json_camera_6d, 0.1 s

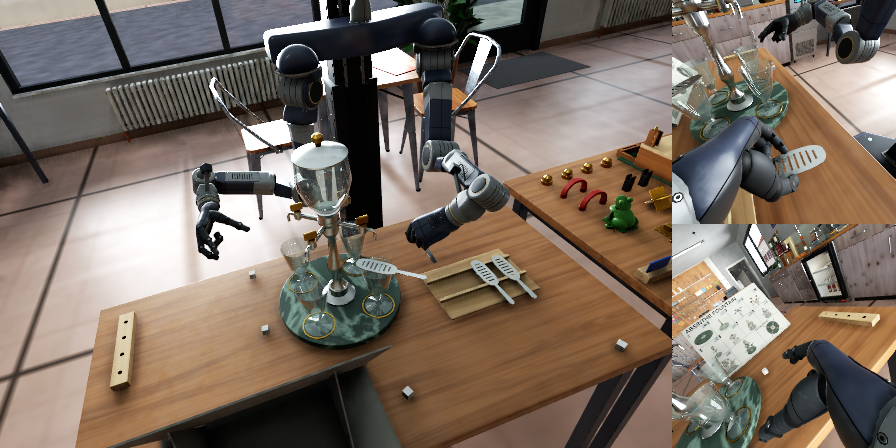R -276 44 1055, 81 54 -22, -54 55 -64, 96, tips 15 -11 124, 24 104 125, 6 104 125, -10 40 66, -22 39 59. L 223 36 1078, -3 44 90, 96 -24 15, 19, tips 14 -22 124, 15 -68 125, 7 -44 65, -10 -42 58, -22 -41 53. Base. Camera 765, -10 -79 -61
{"right": {"position": [-0.276, 0.044, 1.055], "rotation": [0.221, -0.635, -0.740, -0.538, 0.554, -0.636], "gripper": 0.096, "thumb": [0.015, -0.011, 0.124], "index": [0.024, 0.104, 0.125], "middle": [0.006, 0.104, 0.125], "ring": [-0.010, 0.040, 0.066], "little": [-0.022, 0.039, 0.059]}, "left": {"position": [0.223, 0.036, 1.078], "rotation": [-0.275, -0.864, 0.421, 0.961, -0.235, 0.145], "gripper": 0.019, "thumb": [0.014, -0.022, 0.124], "index": [0.015, -0.068, 0.125], "middle": [0.007, -0.044, 0.065], "ring": [-0.010, -0.042, 0.058], "little": [-0.022, -0.041, 0.053]}, "base": [0.000, 0.000, 0.000]}

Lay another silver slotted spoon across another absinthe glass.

{"right": {"position": [-0.275, 0.044, 1.055], "rotation": [0.221, -0.635, -0.740, -0.538, 0.554, -0.636], "gripper": 0.096, "thumb": [0.015, -0.011, 0.123], "index": [0.024, 0.104, 0.125], "middle": [0.006, 0.104, 0.125], "ring": [-0.010, 0.040, 0.066], "little": [-0.022, 0.039, 0.059]}, "left": {"position": [0.221, 0.032, 1.077], "rotation": [-0.342, -0.846, 0.408, 0.938, -0.280, 0.206], "gripper": 0.004, "thumb": [0.015, -0.030, 0.123], "index": [0.016, -0.060, 0.124], "middle": [0.007, -0.044, 0.066], "ring": [-0.010, -0.042, 0.058], "little": [-0.021, -0.041, 0.053]}, "base": [0.000, 0.000, 0.000]}
